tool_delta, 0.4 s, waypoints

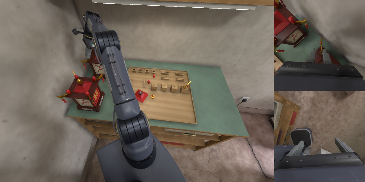R 545 375 -307, 0 100 0, 47 0 -88, 110. L -330 500 642, -37 90 -23, -54 0 84, 22. Base. Head 62 55. Camera 723, 0 82 57, 100 0 0

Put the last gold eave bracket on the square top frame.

R500501500500500500500 L437424467476498552500 B500500500
